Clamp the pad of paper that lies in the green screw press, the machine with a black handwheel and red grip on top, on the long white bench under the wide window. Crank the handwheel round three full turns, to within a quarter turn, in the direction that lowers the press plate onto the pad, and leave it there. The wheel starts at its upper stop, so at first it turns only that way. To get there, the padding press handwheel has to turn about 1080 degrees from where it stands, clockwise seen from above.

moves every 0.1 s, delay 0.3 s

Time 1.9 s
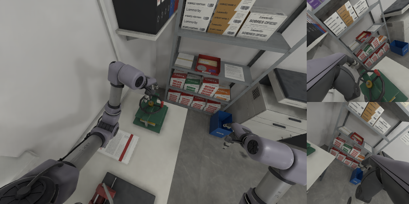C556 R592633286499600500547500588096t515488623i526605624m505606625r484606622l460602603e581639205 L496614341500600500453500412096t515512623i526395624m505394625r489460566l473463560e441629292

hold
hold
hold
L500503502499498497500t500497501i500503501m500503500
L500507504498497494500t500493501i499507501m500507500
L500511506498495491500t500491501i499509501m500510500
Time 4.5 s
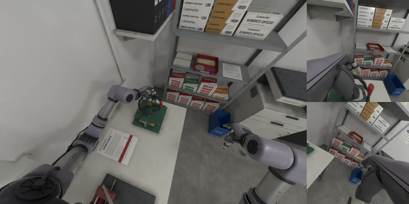C556 R592633286500600500547500588096t515488623i526605624m505606625r484606622l460602603e580639205 L499640354565576497495500400052t515487624i523420625m505419625r489460566l473462560e415639279

L524527498m500505500
L525529498t500495500i500505500m500505500
L524528498t500496500i500505500m500505500
L522526499t500496500i500505500m500505500
L520524499t500496500i500505500m500505500
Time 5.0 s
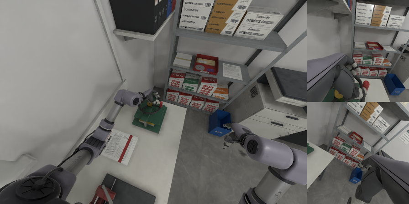C556 R592633286500600500547500588096t515488623i526605624m505606625r484606622l460602603e580639205 L507649353565576496495500400044t515482624i523424625m505424625r489460566l473462560e424644274

L515518499t500496500i500505500m500505500
L510512499t500496500i500505500m500505500
L506508500t500496500i500505500m500505500
L504505500t500496500i500505500m500505500
L502502500t500495500i500505500m500505500
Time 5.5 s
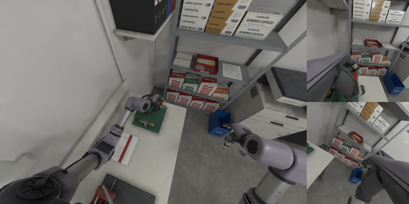C556 R592633286500600500547500588096t515488623i526605624m505606625r484606622l460602603e580639205 L518662353565576496495500400030t515476624i522432625m505431625r489460566l473462560e435648269

Lt500495500i500505500m500505500
Lt500495500i500505500m500505500
Lt500495500i499505500m500505500
Lt500495500i499506500m500505500
Lt500495500i499506500m500505500
